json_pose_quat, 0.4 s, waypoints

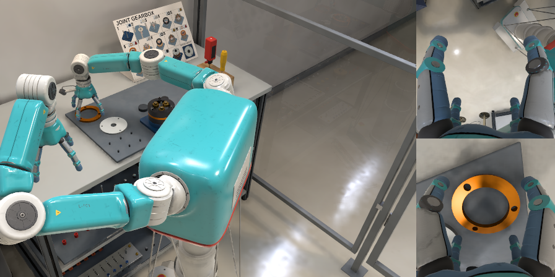R 623 -307 895, 0 0 -100, -2 -100 0, 126, tips 0 -70 123, 69 0 123, 0 70 123, -70 0 123. L 322 270 1205, 0 0 -100, 0 -100 0, 126, tips 0 73 123, 73 0 123, 0 -73 123, -73 0 123. Base. Camera -266 888 1947, 21 -74 -64, -94 -33 6
{"right": {"position": [0.623, -0.307, 0.895], "rotation": [0.000, 1.000, -0.009, -0.001], "gripper": 0.126, "thumb": [0.000, -0.070, 0.123], "index": [0.069, 0.000, 0.123], "middle": [0.000, 0.070, 0.123], "ring": [-0.070, 0.000, 0.123]}, "left": {"position": [0.322, 0.270, 1.205], "rotation": [0.000, 1.000, 0.000, -0.001], "gripper": 0.126, "thumb": [0.000, 0.073, 0.123], "index": [0.073, 0.000, 0.123], "middle": [0.000, -0.073, 0.123], "ring": [-0.073, 0.000, 0.123]}, "base": [0.000, 0.000, 0.000]}

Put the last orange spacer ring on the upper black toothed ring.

{"right": {"position": [0.624, -0.306, 0.877], "index": [0.070, 0.000, 0.123], "middle": [0.000, 0.069, 0.123]}, "left": {"position": [0.322, 0.270, 1.204], "rotation": [0.000, 1.000, 0.000, 0.000]}}
